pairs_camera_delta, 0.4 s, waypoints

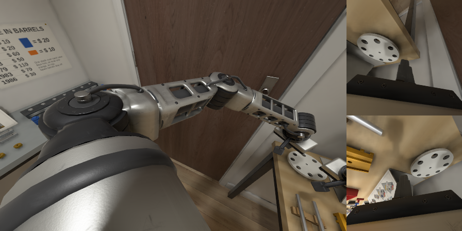R 556 232 391, 53 50 69, -32 -63 71, 0. L 505 131 504, 53 50 69, -32 -63 71, 0. Base. Head 58 42. Camera 1273, 0 -74 -67

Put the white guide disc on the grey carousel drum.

R: position x=+5 y=+5 z=+7 grip=+1 | L: position x=+4 y=+5 z=+7 rotation rx=+0.0 ry=+0.1 rz=-0.2 grip=+1 | base forward=+0 left=+0 turn_left=+0.0 | head pan=-0.1 tilt=+0.0
